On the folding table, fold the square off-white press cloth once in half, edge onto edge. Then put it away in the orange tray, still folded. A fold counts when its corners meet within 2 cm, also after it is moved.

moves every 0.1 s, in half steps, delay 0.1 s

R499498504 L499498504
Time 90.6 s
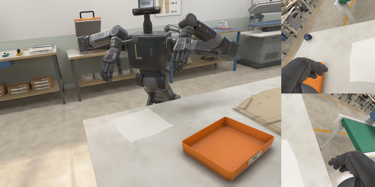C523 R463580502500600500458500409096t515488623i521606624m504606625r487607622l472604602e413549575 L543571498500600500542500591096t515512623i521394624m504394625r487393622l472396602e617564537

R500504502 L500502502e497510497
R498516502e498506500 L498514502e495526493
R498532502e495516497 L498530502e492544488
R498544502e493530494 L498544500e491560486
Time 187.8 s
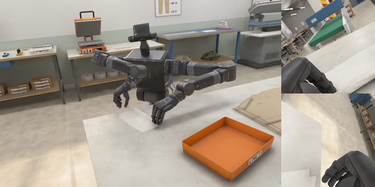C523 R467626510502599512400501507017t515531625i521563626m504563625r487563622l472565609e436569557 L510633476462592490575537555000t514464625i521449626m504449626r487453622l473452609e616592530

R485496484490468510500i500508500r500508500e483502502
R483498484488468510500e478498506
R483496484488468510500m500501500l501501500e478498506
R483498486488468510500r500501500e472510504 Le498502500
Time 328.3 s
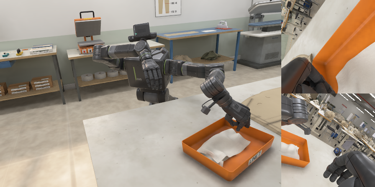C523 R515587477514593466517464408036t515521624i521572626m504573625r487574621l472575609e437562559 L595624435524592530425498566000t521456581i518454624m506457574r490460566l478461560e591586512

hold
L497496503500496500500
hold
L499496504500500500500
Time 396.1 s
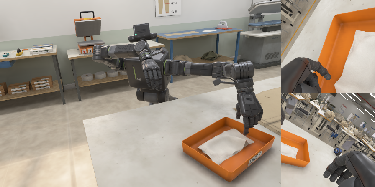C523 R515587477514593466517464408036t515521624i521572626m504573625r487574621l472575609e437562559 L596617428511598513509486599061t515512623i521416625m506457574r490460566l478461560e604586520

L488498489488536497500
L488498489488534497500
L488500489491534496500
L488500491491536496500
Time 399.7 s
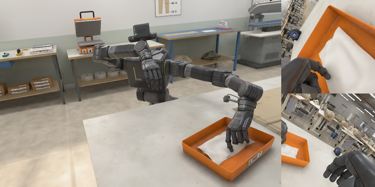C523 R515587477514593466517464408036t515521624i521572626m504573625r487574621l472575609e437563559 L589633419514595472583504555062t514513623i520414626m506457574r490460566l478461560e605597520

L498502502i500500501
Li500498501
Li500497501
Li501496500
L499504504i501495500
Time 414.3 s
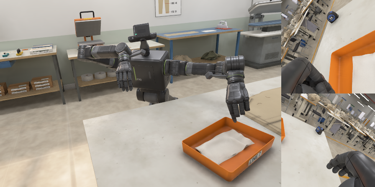C523 R480592488510595469495470405083t515497624i521596626m504595625r487596621l472597606e411562570 L585605425516597480542511590000t521456581i517452625m506457574r490460566l478461560e609588524

R409508532505516497500 L535486557510464510500
R409510532505516497500 L534490559512464511500
R410508530504516499500 L534490561512466509500e523502527
R410508530504516499500 L534490561510466508500e523502527
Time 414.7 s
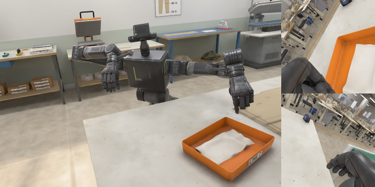C523 R461594494508596472483473405083t515497624i521596626m504595625r487596621l472597606e399565579 L593603437513599492516506598000t521456580i517453624m506457574r490460566l478461560e616589530

R411508532505516497500 L534490561510466508500e521506527
R409510532507516497500 L536492563510466508500e519508525
R410508530507516497500 L534492563510466510500
R412508530504516499500 L536492563512464511500
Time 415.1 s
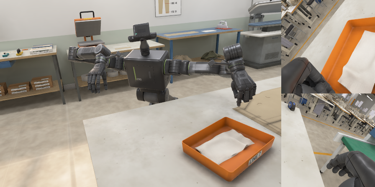C523 R442596500507596474472477407083t515497624i521596626m504595625r487596621l472597606e390567590 L600601450507600501491500600000t521456580i517453624m506457574r490460566l478461560e621590536

R412510530504516499500 L536492561512466509500
R414508528504516499500 L534492559510468508500
R423508526505514497500 L529494553509472508500
R436506523504512499500 L525494544509476506500
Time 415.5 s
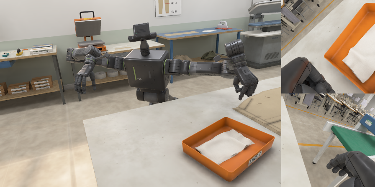C523 R424598506505597477461480410083t515497624i521596626m504595625r487596621l472597606e382571600 L607600462498600509468491594000t521456580i517453624m506457574r490460566l478461560e624593542

R451504518502510498500 L519494535507480504500
R464502513 L515494526505486503500
R480500508500504500500 L507496516
L501496506500498500500
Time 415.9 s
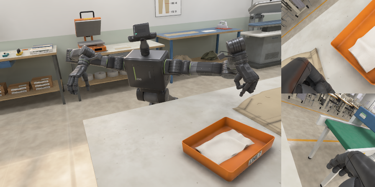C523 R414600509505597478456482412083t515497624i521596626m504595625r487596621l472597606e379574606 L611600469494599513457486589000t521456580i517453624m506457574r490460566l478461560e626594544

hold
L498498502500500500500
hold
Lt500500507i499490502m500500504
Lt498507528i499472505m499497520r500501513l500502505
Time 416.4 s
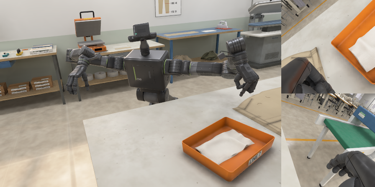C523 R414600509505597478455482412083t515497624i521596626m504595625r487596621l472597606e379574606 L611600469494599513456486589000t521456580i517453624m506457574r490460566l478461560e626594544

Lt496530542i500456503m498477542r499489539l500499527
Lt495553533i503452498m498445544r498453553l497475546
Lt496548515i505469496m499448528r498436539l493445539
Lt498526501i504484496m500466507r499453515l494438514
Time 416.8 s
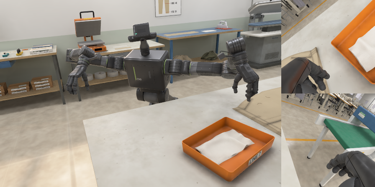C523 R414599509505597478455482412083t515497624i521596626m504595625r487596621l472597606e379574606 L611600469494599513456486589082t516502625i519400626m504411626r488420623l474437607e626594544

Lt499510498i502494498m500483500r500479500l498463497
Lt500503499r500489498l500483493
hold
Lr500495499l501497499
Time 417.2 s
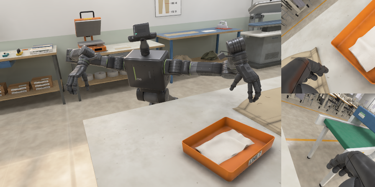C523 R414599509505597478455482412083t515497624i521596626m504595625r487596621l472597606e379574606 L611600469494599513456486589096t515512623i521397625m504394626r488396622l472398603e626594544

hold
Ll500499500
hold
hold
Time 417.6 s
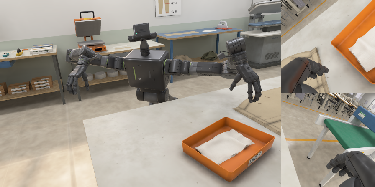C523 R414600509505597478455482412083t515497624i521596626m504595625r487596621l472597606e379574606 L610600469494599513456486589096t515512623i521397625m504394626r488393622l472396603e626594544

hold
hold
hold
hold
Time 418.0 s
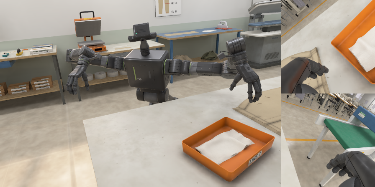C523 R414600509505597478455482412083t515497624i521596626m504595625r487596621l472597606e379574606 L610600469494599513456486589096t515512623i521397625m504394626r488393622l472395602e626594544

hold
hold
hold
hold
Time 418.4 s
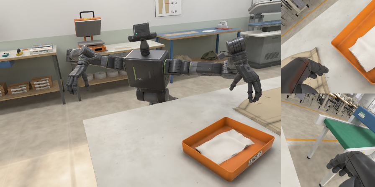C523 R414600509505597478455482412083t515497624i521596626m504595625r487596621l472597606e379574606 L610600469494599513456486589096t515512623i521397625m504394626r488393622l472395602e626594544

done
